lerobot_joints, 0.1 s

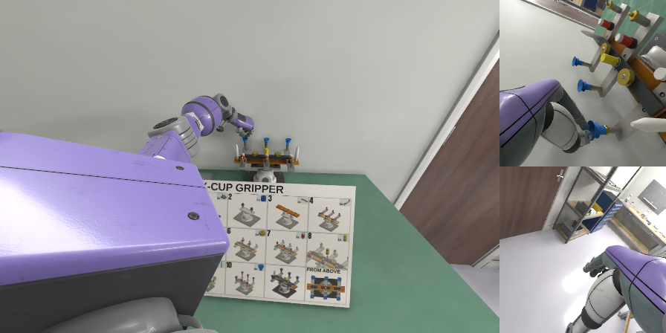R joints 45 110 21 99 103 -92 23, 380 -438 475, 0 0 -100, 98 -18 0, 96, tips 15 -12 123, 21 106 124, 4 106 125, -13 107 122. L joints 89 80 -47 37 104 -53 -88, 456 778 219, 24 54 -81, -93 37 -3, 0, tips 15 -39 123, 17 -53 124, 6 -44 73, -10 -40 65. Torso joints 431. Base. Head 63 32. Camera 127 80 516, 39 76 -52, 89 -45 0
{"right_j1.pos": 45.5, "right_j2.pos": 110.0, "right_j3.pos": 20.9, "right_j4.pos": 98.5, "right_j5.pos": 103.3, "right_j6.pos": -91.5, "right_j7.pos": 23.1, "right_grip.pos": 100, "right_thumb_x.pos": 15.0, "right_thumb_y.pos": -12.0, "right_thumb_z.pos": 123.1, "right_index_x.pos": 21.1, "right_index_y.pos": 105.7, "right_index_z.pos": 124.2, "right_middle_x.pos": 4.0, "right_middle_y.pos": 106.2, "right_middle_z.pos": 125.3, "right_ring_x.pos": -12.5, "right_ring_y.pos": 106.7, "right_ring_z.pos": 121.6, "left_j1.pos": 89.2, "left_j2.pos": 80.5, "left_j3.pos": -47.4, "left_j4.pos": 36.7, "left_j5.pos": 104.0, "left_j6.pos": -53.3, "left_j7.pos": -88.3, "left_grip.pos": 0, "left_thumb_x.pos": 15.1, "left_thumb_y.pos": -38.7, "left_thumb_z.pos": 122.6, "left_index_x.pos": 16.8, "left_index_y.pos": -53.2, "left_index_z.pos": 123.5, "left_middle_x.pos": 6.1, "left_middle_y.pos": -43.9, "left_middle_z.pos": 73.4, "left_ring_x.pos": -9.8, "left_ring_y.pos": -40.2, "left_ring_z.pos": 65.4, "t1.pos": 431.1, "forward.pos": 0.0, "left.pos": 0.0, "turn_left.pos": 0.0, "pan.pos": 63.1, "tilt.pos": 31.5}

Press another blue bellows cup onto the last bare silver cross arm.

{"right_j1.pos": 45.2, "right_j2.pos": 110.2, "right_j3.pos": 21.0, "right_j4.pos": 98.6, "right_j5.pos": 103.5, "right_j6.pos": -91.3, "right_j7.pos": 23.2, "right_grip.pos": 100, "right_thumb_x.pos": 14.9, "right_thumb_y.pos": -11.9, "right_thumb_z.pos": 123.1, "right_index_x.pos": 21.1, "right_index_y.pos": 105.6, "right_index_z.pos": 124.2, "right_middle_x.pos": 3.9, "right_middle_y.pos": 106.2, "right_middle_z.pos": 125.3, "right_ring_x.pos": -12.6, "right_ring_y.pos": 106.7, "right_ring_z.pos": 121.6, "left_j1.pos": 87.7, "left_j2.pos": 80.3, "left_j3.pos": -47.2, "left_j4.pos": 36.3, "left_j5.pos": 105.4, "left_j6.pos": -52.6, "left_j7.pos": -89.1, "left_grip.pos": 0, "left_thumb_x.pos": 15.5, "left_thumb_y.pos": -42.1, "left_thumb_z.pos": 122.0, "left_index_x.pos": 17.0, "left_index_y.pos": -50.4, "left_index_z.pos": 122.9, "left_middle_x.pos": 6.0, "left_middle_y.pos": -43.3, "left_middle_z.pos": 72.6, "left_ring_x.pos": -9.8, "left_ring_y.pos": -40.6, "left_ring_z.pos": 64.1, "t1.pos": 431.1, "forward.pos": 0.0, "left.pos": 0.0, "turn_left.pos": 0.0, "pan.pos": 63.0, "tilt.pos": 31.5}
